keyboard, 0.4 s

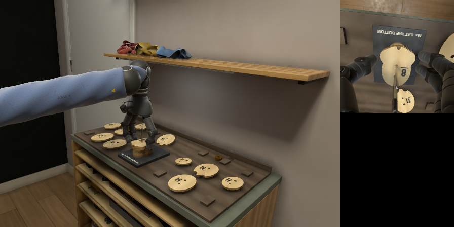R -101 361 853, 1 100 2, -73 0 68, 79, tips 0 -52 177, 15 50 178, -15 49 178. Base. Camera 441, 1 28 96, 100 -4 0

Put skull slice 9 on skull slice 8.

> r52 s1
